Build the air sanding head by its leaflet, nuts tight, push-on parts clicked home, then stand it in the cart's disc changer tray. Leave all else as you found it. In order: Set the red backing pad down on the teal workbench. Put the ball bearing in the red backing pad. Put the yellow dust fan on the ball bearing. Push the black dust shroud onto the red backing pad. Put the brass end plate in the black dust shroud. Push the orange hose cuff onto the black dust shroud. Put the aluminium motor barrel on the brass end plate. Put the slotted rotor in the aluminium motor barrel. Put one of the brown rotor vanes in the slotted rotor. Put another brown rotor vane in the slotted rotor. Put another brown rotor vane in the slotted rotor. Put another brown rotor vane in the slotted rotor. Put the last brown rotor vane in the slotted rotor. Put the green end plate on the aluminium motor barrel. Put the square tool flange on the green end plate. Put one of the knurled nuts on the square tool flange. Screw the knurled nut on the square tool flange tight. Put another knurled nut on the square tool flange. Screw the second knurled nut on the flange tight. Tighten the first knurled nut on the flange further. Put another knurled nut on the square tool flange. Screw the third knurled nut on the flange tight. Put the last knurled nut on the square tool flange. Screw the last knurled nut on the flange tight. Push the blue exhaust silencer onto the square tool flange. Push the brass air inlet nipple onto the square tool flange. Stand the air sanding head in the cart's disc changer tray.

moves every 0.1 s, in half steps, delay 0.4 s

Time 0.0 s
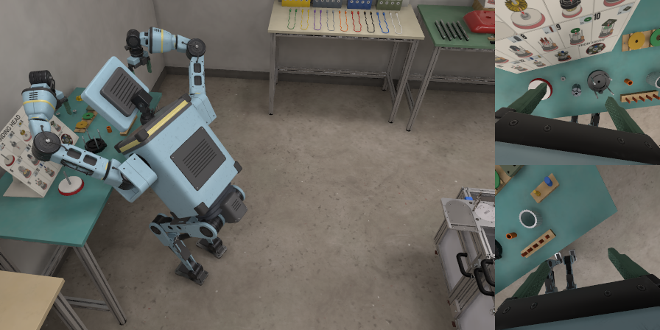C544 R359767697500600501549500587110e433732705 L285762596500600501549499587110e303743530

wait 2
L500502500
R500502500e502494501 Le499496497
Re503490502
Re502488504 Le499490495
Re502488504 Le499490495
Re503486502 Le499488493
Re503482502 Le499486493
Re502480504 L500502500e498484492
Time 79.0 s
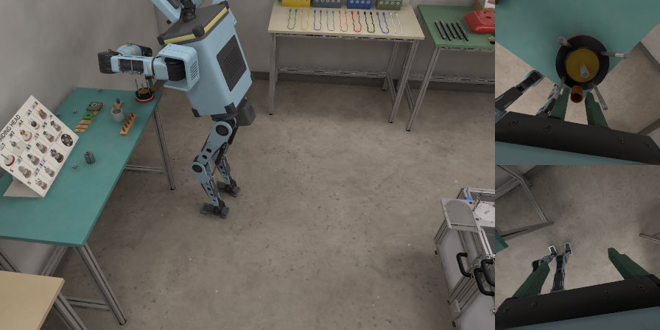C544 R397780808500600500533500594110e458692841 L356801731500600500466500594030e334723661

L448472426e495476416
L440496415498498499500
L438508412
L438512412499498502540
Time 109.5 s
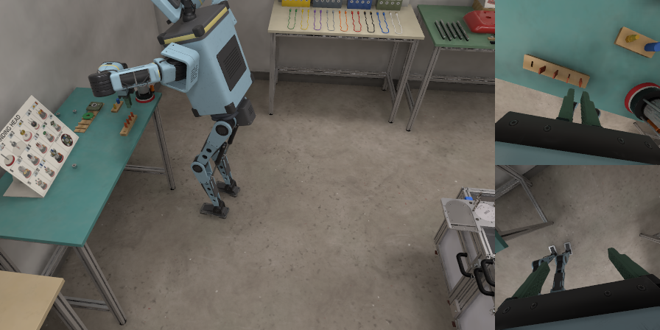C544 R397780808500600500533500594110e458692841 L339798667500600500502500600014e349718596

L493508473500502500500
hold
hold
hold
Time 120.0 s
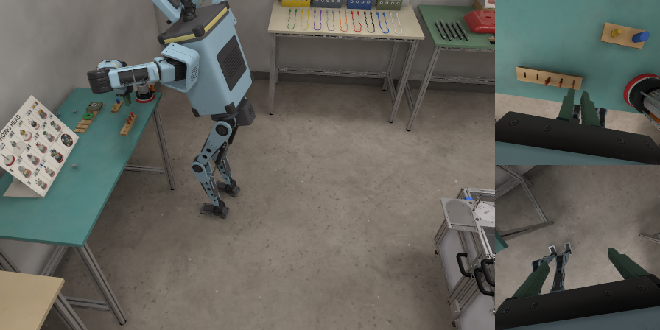C544 R397780808500600500533500594110e458692841 L337798672500600500515500599014e347717599

L499502490499498502500
hold
hold
L496514502500504500500
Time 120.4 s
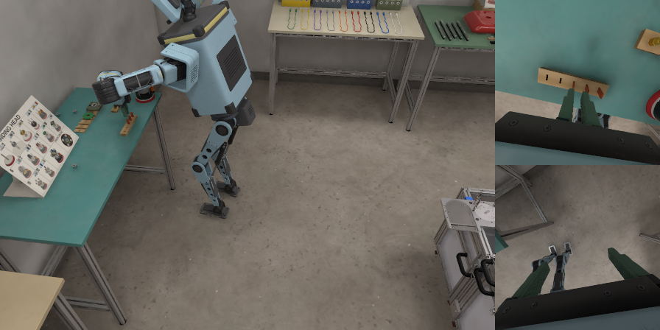C544 R397780808500600500533500594110e458692841 L337803659501600500508500600014e354720590

L495526501500506500500
L495530501
L497526501500502500500
L500516500
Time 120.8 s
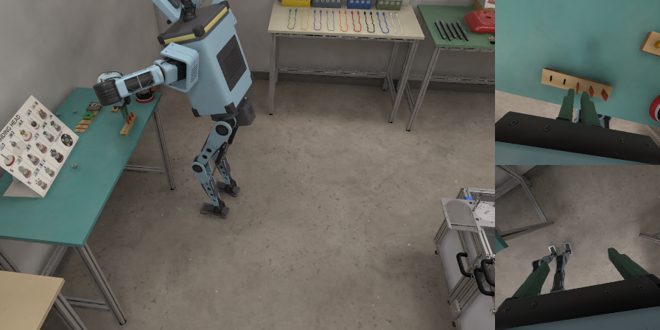C544 R397780808500600500533500594110e458692841 L336803659500600500508500600014e354721590

hold
hold
L500500500500500500486
hold
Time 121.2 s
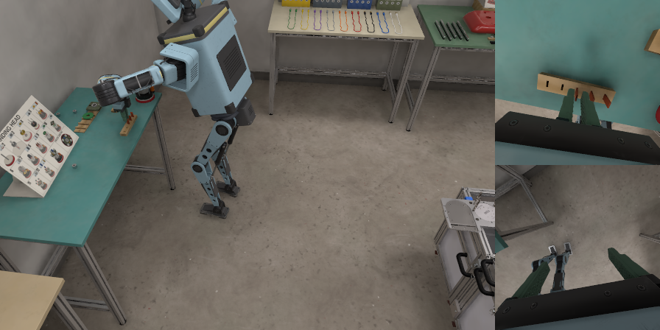C544 R397780808500600500533500594110e458692841 L336809659500600500511500599014e352723592

hold
hold
hold
hold
L500478500
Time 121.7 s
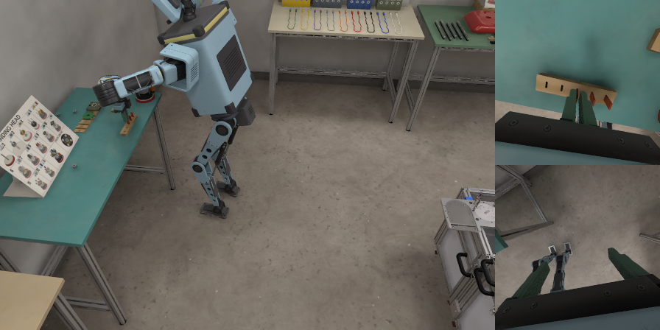C544 R397780808500600500533500594110e458692841 L335809659500600500511500599002e352723592

L499452502e508478491
L500430512500496500500e505468496
L501424526500490500500e496468507
L506436554500478500500e475470536
L509454577498468499500e456472565
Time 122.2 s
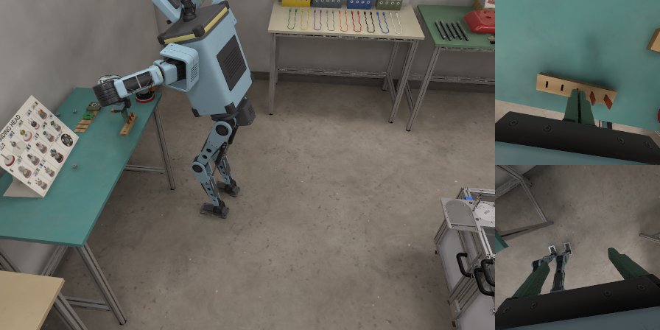C544 R397780808500600500533500594110e458692841 L335806659500600500511500599002e353721591

L509464590500464500500e452474576
L508468592500462500500e456476581
L510470591501462498500e461478584
L510466591502462501500
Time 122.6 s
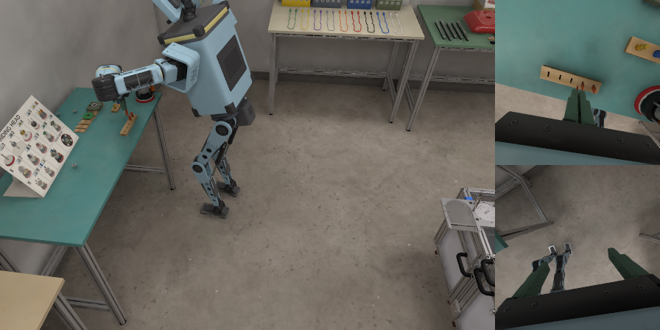C544 R397780807500600500533500594110e458692841 L336792667500600500499500600002e348714598

L510470591502464501500
L509468590502464501500
L509472590500462500500e485478588
L509476590500462500500e490478591
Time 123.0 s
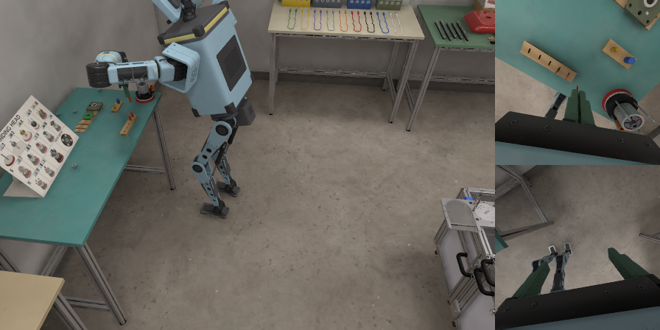C544 R397780808500600500533500594110e458692841 L338785687500600500471500596002e339709616

L510486584500466500500e494490584
L509494577502470501500e498494572
L507506557502476501500
L503510539500484500500
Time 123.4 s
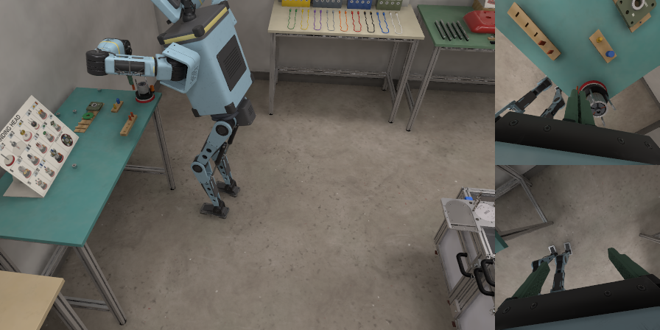C544 R397780808500600500533500594110e458692841 L339778707500600500446500584002e336705635

L501510519500492500500
hold
L500500500
hold
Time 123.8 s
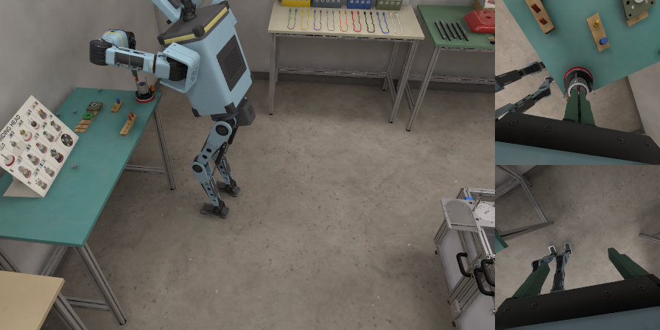C544 R397780808500600500533500594110e458692841 L341778721500600500430500571002e335705648

hold
L500504500
L500510500
L501512498
L499512497500498500500
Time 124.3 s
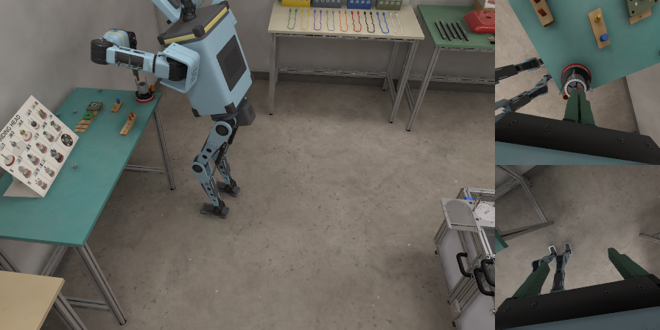C544 R397780808500600500533500594110e458692841 L341778723500600500428500570002e335705649

L499512497
L500512500
L500512500
L502512501
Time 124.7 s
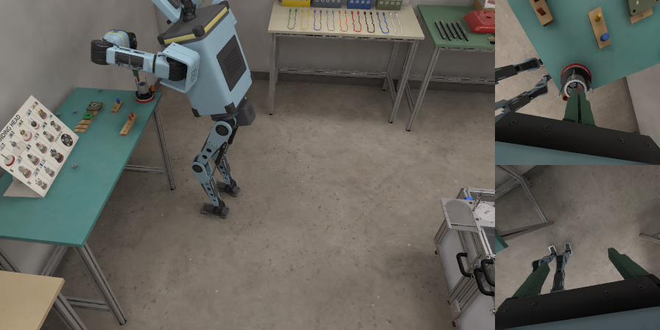C544 R397780808500600500533500594110e458692841 L341780723500600500428500570002e335706649

L502510501
L502510501
L502510501
L501510503
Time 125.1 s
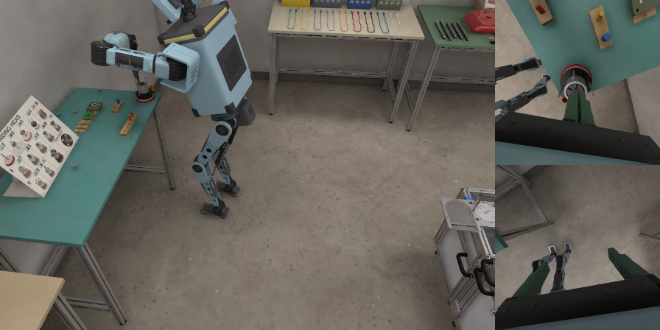C544 R397780808500600500533500594110e458692841 L341783723500600500428500569002e335707650

L501510503
L502510501
L502512501
L502508501
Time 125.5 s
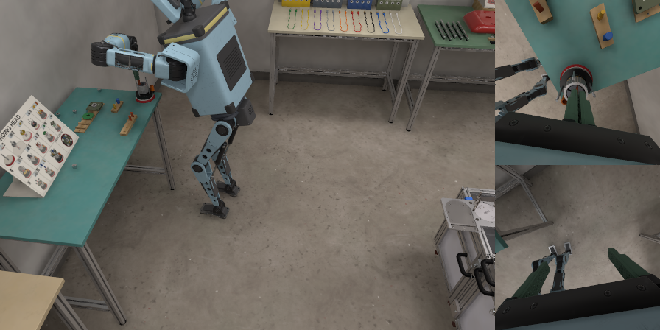C544 R397780808500600500533500594110e458692841 L341785723500600500428500569002e334709650

L502504501
hold
hold
L502518501
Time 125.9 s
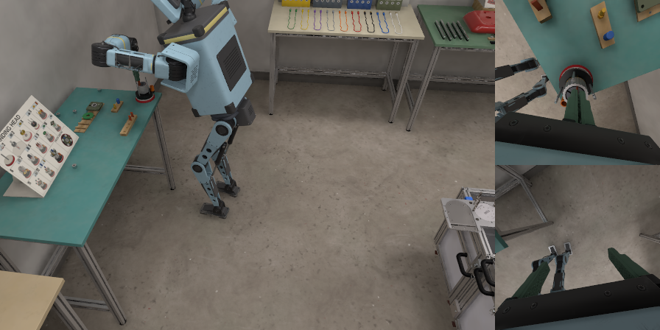C544 R397780807500600500533500594110e458692841 L341787723500600499427500569002e334710651

L502534501
L502538501501500498500
L502532501
L502520501
hold
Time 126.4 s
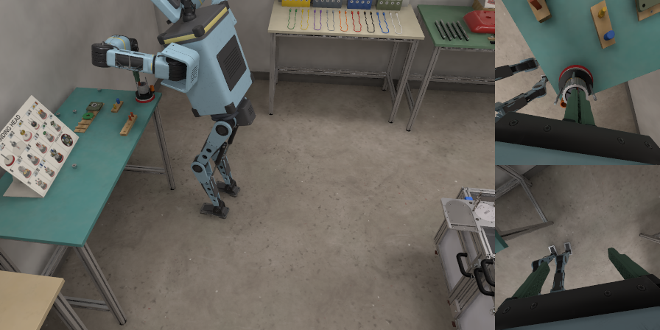C544 R397780807500600500533500594110e458692841 L341790723500600499428500569002e334712651

hold
L502500501500500500510
L502500501500500500507
hold
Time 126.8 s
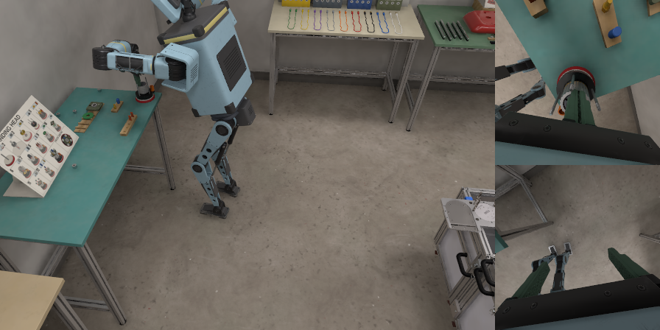C544 R397780807500600500533500594110e458692841 L341795723500600500427500569002e334714652

hold
L500498500
L500480500
L499460497
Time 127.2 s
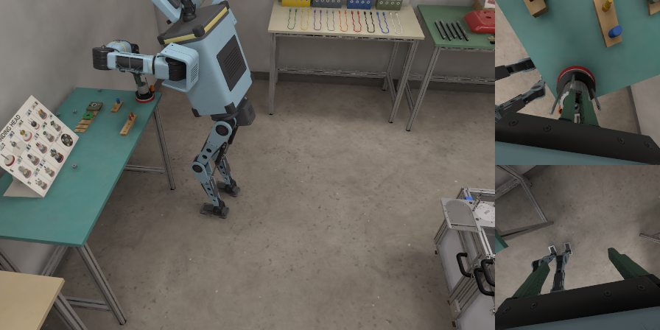C544 R397780808500600500533500594110e458692841 L342795723500600500427500569008e334714652

L497448485500508500500e504464477
L495448468500516500500
L494472446500524500500
L494502430500532500500
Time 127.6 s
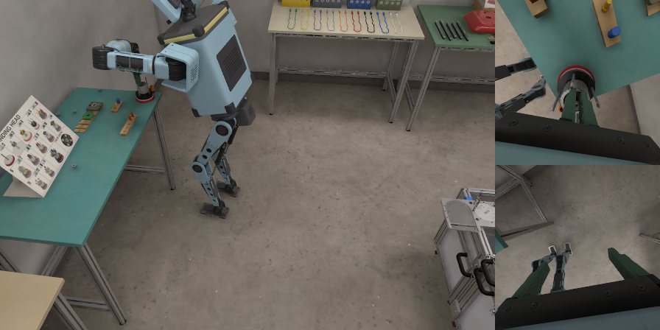C544 R397780808500600500533500594110e458692841 L341791723500600500427500569008e334712651

L492518422500534500500
L493524423501534498506
L493530423498534499500
L493532423498536499500e513512429
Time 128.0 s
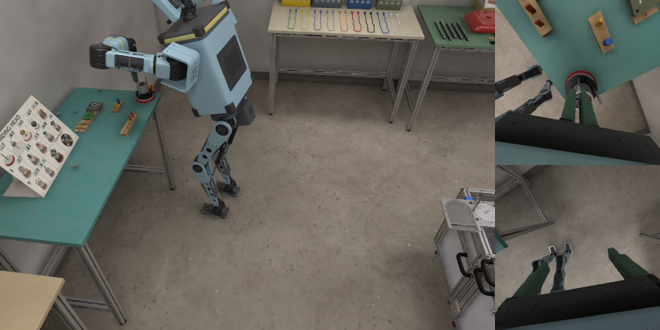C544 R397780808500600500533500594110e458692841 L341785712500600500441500580008e335708639

L492532424500536500500e517510429
L493532423500534500500
L493532423500534500500
L492532424500534500500
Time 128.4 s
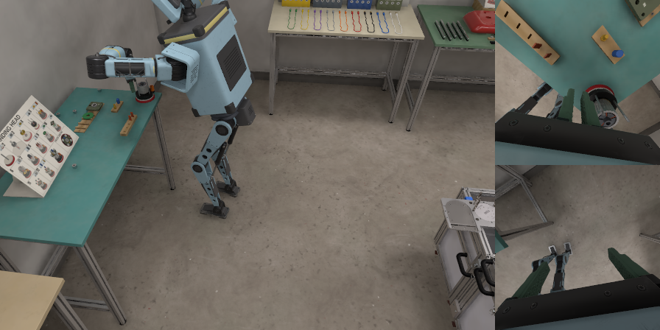C544 R397780808500600500533500594110e458692841 L339791695500600500463500593014e337711623

L492528429500532500500
L495526435498530499500
L496522450498524499500
L496516463500516500500
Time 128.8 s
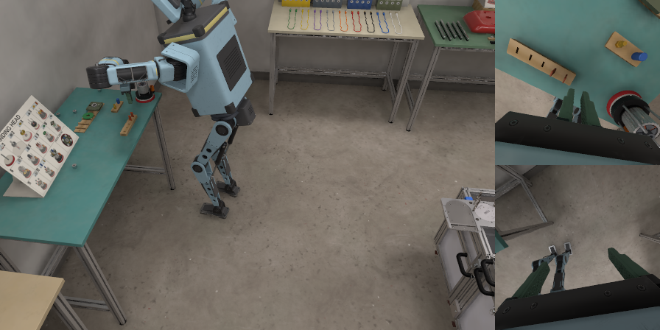C544 R397780808500600500533500594110e458692841 L338798679500600501488499599014e342715607

L497508480500508500500
hold
hold
hold
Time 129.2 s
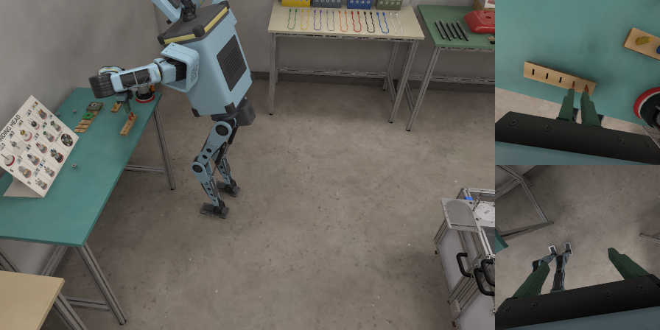C544 R397780808500600500533500594110e458692841 L337803667500600501507499600014e348718597

L504512500499500502500e495498509
L512526500
L511530501
L504526500
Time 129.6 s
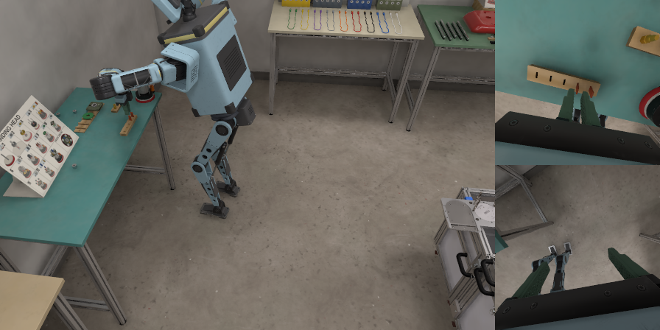C544 R397780808500600500533500594110e458692841 L337803667501600500508500600014e348718597

L500514500
hold
L500500500
L500500500500500500486
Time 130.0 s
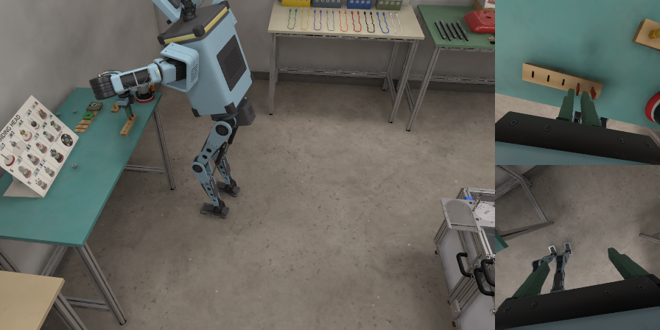C544 R397780808500600500533500594110e458692841 L339809667500600500508500600014e347720599

hold
hold
hold
hold
hold
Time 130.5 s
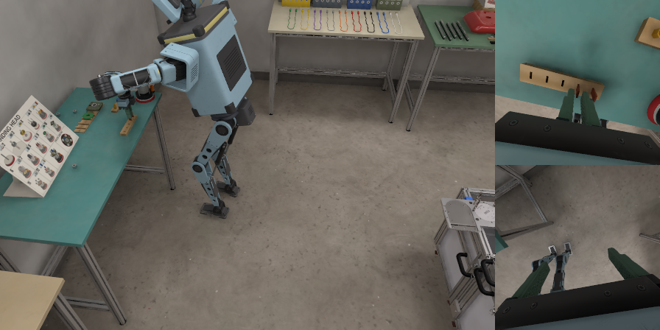C544 R397780808500600500533500594110e458692841 L339809667500600500508500600004e347720599

L500478500
L499456502
L501434507499504502500
L504426518500510500500
L508436539498520499500e485464531
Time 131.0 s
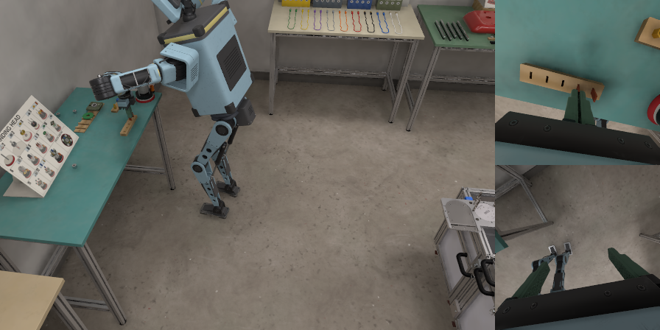C544 R397780808500600500533500594110e458692841 L339809667500600500508500600002e347720598

L510454559498530499500e471466555
L512466569500534500500e469472563
L511470570501536498500
L512472569501536498500
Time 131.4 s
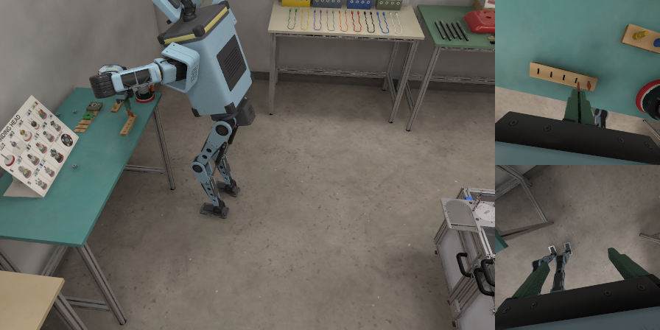C544 R397780807500600500533500594110e458692841 L339795669499600500513500599002e347713599

L512472569500536500500
L512472569500536500500
L512472569500536500500e485480567
L512472569500534500500e488480569
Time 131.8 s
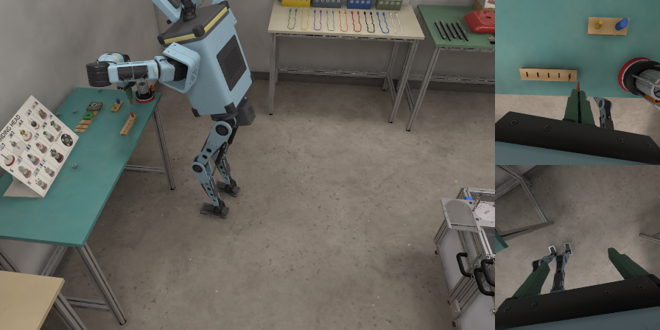C544 R397780808500600500533500594110e458692841 L342787684500600500538500592002e341708613

L510474568502534501500e491484564
L510480568501536498500e493492565
L513486567501536498500e495496566
L512494564500532500500
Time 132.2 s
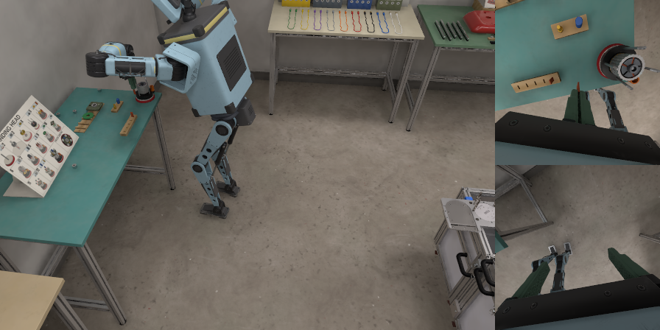C544 R397780808500600500533500594110e458692841 L344781699500600499561501579002e337704628

L510500556502528501500
L506504542502522501500
L504510530500516500500
L503508515500508500500
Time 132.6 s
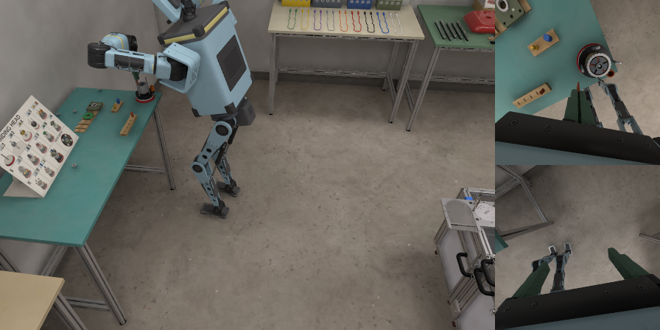C544 R397780808500600500533500594110e458692841 L346777714500600500580500560002e335703642

hold
hold
hold
L500504500
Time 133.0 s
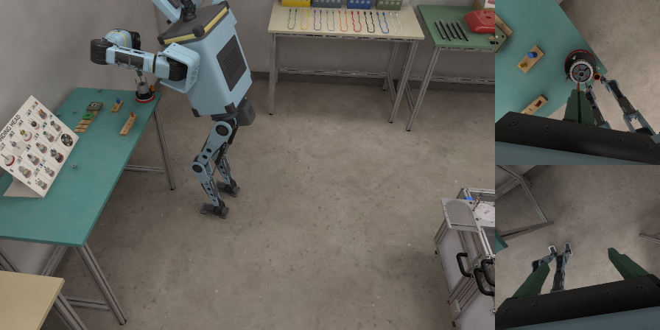C544 R397780808500600500533500594110e458692841 L347778722500600499588500548002e335705649

L501508498500502500500
L501512498
L501512498
L501512498
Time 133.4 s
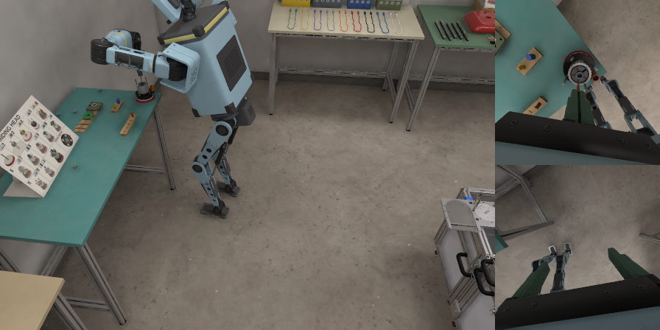C544 R397780808500600500533500594110e458692841 L347778722500600500588500547002e335705649

L501512498500502500500
L501512498
L500512500
L498510499
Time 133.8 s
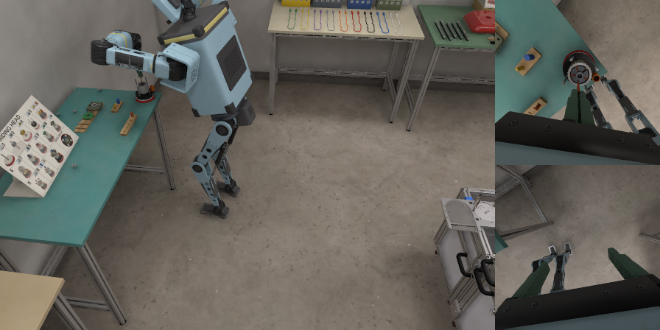C544 R397780808500600500533500594110e458692841 L347781722500600500588500547002e335706649

L497510501
L499510502
L501510503
L501510503
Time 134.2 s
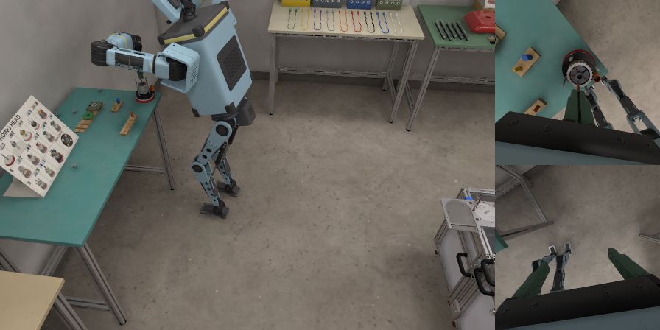C544 R397780808500600500533500594110e458692841 L348783722500600500589500546002e335708650

L499512502
L500512500
L500510500
hold
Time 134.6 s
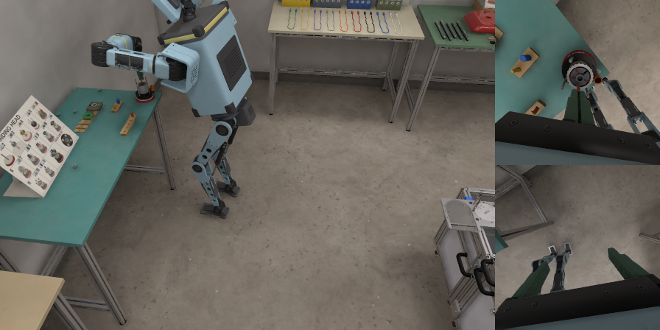C544 R397780808500600500533500594110e458692841 L347786722500600500589500546002e334709650

hold
L500502500
L500516500
L500532500e499512506
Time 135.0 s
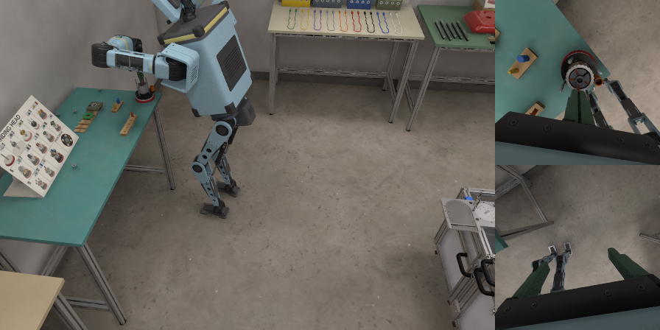C544 R397780808500600500533500594110e458692841 L347788722500600500589500546002e334710651

L500538500e500514509
L500532500
L500518500
hold
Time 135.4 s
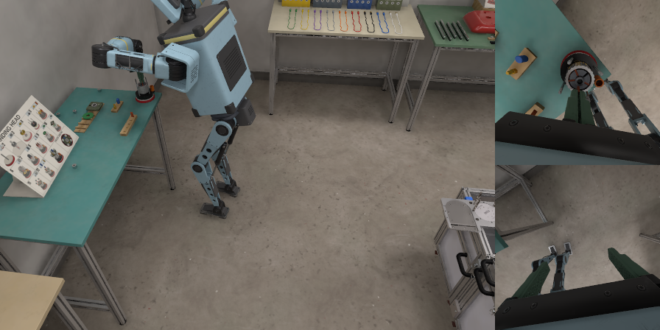C544 R397780808500600500533500594110e458692841 L347791722500600500589500546002e334712651

hold
L500502500500500500510
L500502500500500500507
hold
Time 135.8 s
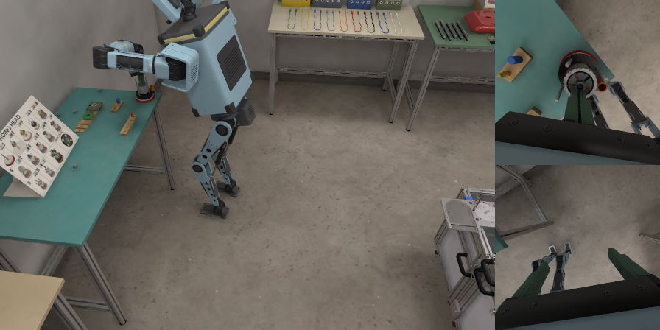C544 R397780807500600500533500594110e458692841 L347795722500600500589500546002e334714652

hold
L500492500
L500472500
L499452495500496500500
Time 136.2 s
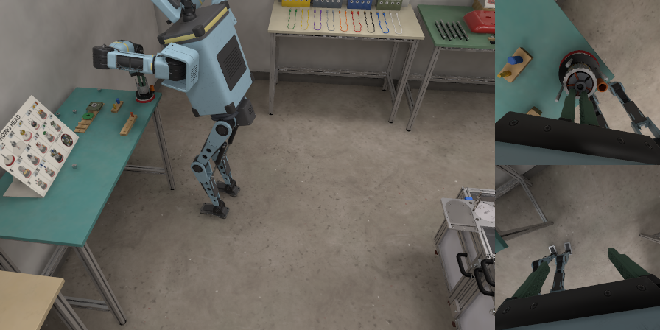C544 R397780808500600500533500594110e458692841 L347795722500600500589500546008e334714652

L496442482500488500500
L495454468500480500500
L490482453500472500500
L488506445500468500500
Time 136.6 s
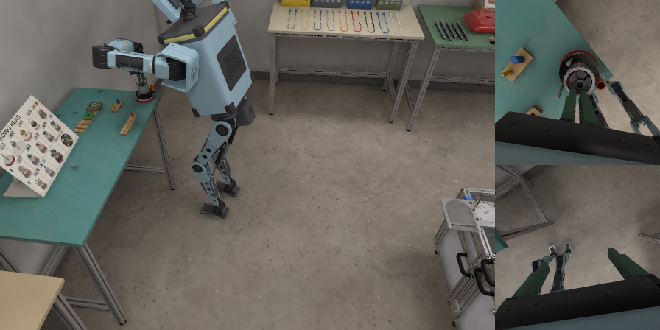C544 R397780808500600500533500594110e458692841 L347790722500600500588500547008e334711651

L487514442500466500500e503498446
L489518443500464500506
L489522446500464500500
L489528443500466500500
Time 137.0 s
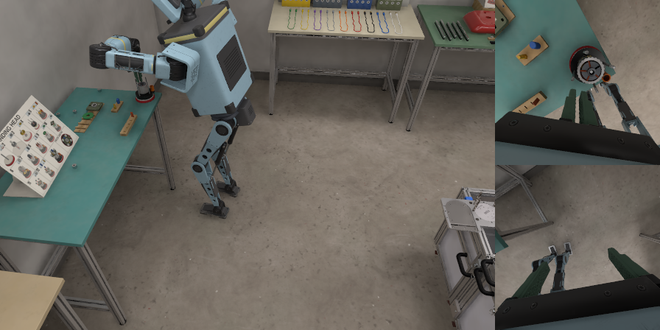C544 R397780808500600500533500594110e458692841 L346785713500600500578500563008e335708640

L489530443498466499500
L489530443498466499500
L489528443500466500500
L488528445500466500500e515512446
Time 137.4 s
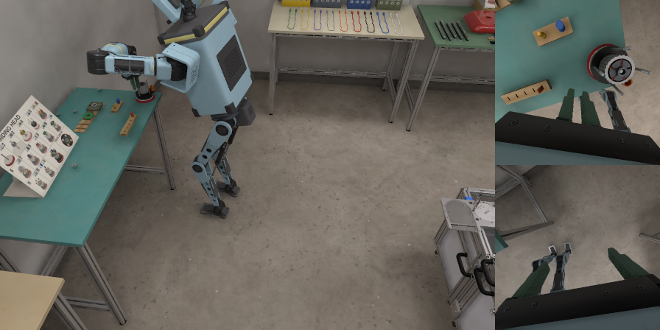C544 R397780808500600500533500594110e458692841 L343790700499600500559500581014e336709629

L489530443500464500500e516512447
L489528446500466500500e517514450
L490528448500470500500e518516453
L491520458500474500500
